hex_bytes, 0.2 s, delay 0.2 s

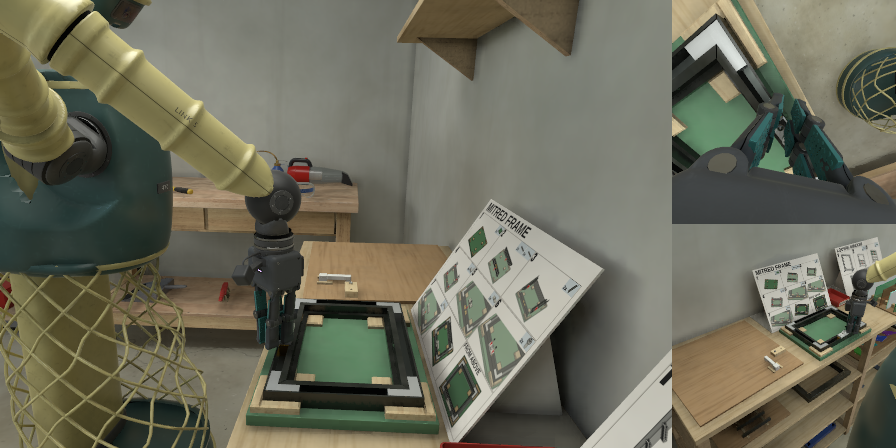R -93 363 665, 0 100 0, -65 0 76, 14. Camera 1294, 1 25 97, 100 -3 0

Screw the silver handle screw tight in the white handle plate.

7F87A07FE80980032DE08
